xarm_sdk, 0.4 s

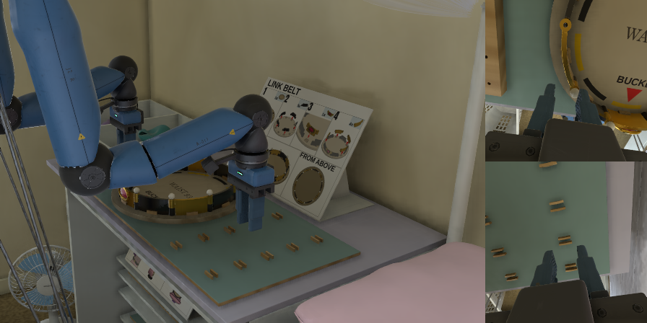R 436 -286 112, 0 0 -100, 0 -100 0, 30. L 409 244 102, 0 0 -100, 0 -100 0, 30. Base. Camera -214 -1191 648, 54 77 -34, 82 -57 2
right.set_servo_cartesian([436.3, -286.0, 112.1, -179.9, 0.0, -0.2])
right.set_gripper_position(270)
left.set_servo_cartesian([408.6, 244.2, 102.0, 180.0, -0.1, 0.0])
left.set_gripper_position(273)
base.move(0.0, 0.0, 0.0)

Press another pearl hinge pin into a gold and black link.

right.set_servo_cartesian([436.7, -285.8, 112.0, -179.9, 0.1, -0.2])
left.set_servo_cartesian([444.9, 322.0, 102.5, 180.0, 0.2, 0.0])
base.move(0.0, 0.1, 0.0)
